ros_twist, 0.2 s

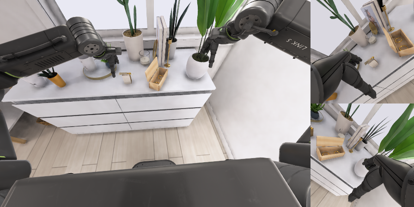R 511 -251 288, 0 0 -100, 100 0 0, 81, tips 13 -10 103, 18 89 104, 3 90 105, -11 90 102, -24 88 86. L 548 151 230, 0 0 -100, -100 0 0, 81, tips 13 10 103, 18 -89 104, 3 -90 105, -11 -90 102, -24 -88 86. Camera 125 -6 542, 56 -4 -83, -7 -100 0

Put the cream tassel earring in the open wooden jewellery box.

right_twist: {linear: {x: 0.000, y: -0.003, z: -0.078}, angular: {x: 0.00, y: 0.00, z: 0.00}}
right_gripper: {position: 0.081}
right_thumb: {thumb_x: 0.000, thumb_y: 0.000, thumb_z: 0.000}
right_index: {index_x: 0.000, index_y: 0.000, index_z: 0.000}
right_middle: {middle_x: 0.000, middle_y: 0.000, middle_z: 0.000}
right_ring: {ring_x: 0.000, ring_y: 0.000, ring_z: 0.000}
right_little: {little_x: 0.000, little_y: 0.000, little_z: 0.000}
left_twist: {linear: {x: -0.002, y: 0.000, z: -0.082}, angular: {x: 0.00, y: 0.00, z: 0.00}}
left_gripper: {position: 0.081}
left_thumb: {thumb_x: 0.000, thumb_y: 0.000, thumb_z: 0.000}
left_index: {index_x: 0.000, index_y: 0.000, index_z: 0.000}
left_middle: {middle_x: 0.000, middle_y: 0.000, middle_z: 0.000}
left_ring: {ring_x: 0.000, ring_y: 0.000, ring_z: 0.000}
left_little: {little_x: 0.000, little_y: 0.000, little_z: 0.000}
